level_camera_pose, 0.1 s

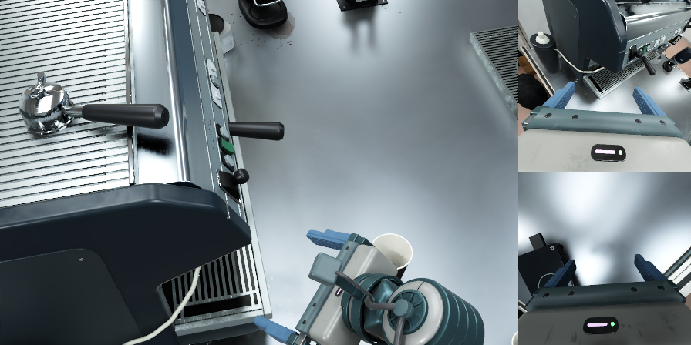R 749 1042 726, -26 96 8, 65 11 76, 110. L -8 638 351, -60 57 56, 55 -22 81, 110. Camera 1106, -6 77 63, 100 8 0
R687760432474596508565511576110 L498659338440557556555478581110

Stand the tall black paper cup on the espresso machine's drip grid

R687761432474596508565511576110 L504669344443554562562478575110
